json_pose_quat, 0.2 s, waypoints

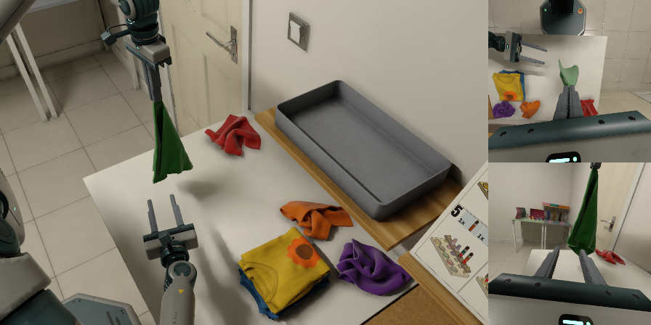R 446 -44 176, 26 96 -9, 97 -26 0, 50. L 529 92 423, -1 0 -100, -17 98 0, 2. Base. Camera 241 -784 1115, 37 58 -73, 84 -54 0
{"right": {"position": [0.446, -0.044, 0.176], "rotation": [0.414, -0.585, -0.448, -0.535], "gripper": 0.050}, "left": {"position": [0.529, 0.092, 0.423], "rotation": [0.003, 0.087, -0.996, -0.001], "gripper": 0.002}, "base": [0.000, 0.000, 0.000]}

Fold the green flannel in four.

{"right": {"position": [0.446, -0.044, 0.177], "rotation": [0.410, -0.587, -0.452, -0.532], "gripper": 0.053}, "left": {"position": [0.528, 0.092, 0.423], "rotation": [0.003, 0.106, -0.994, -0.001], "gripper": 0.000}, "base": [0.000, 0.001, 0.000]}
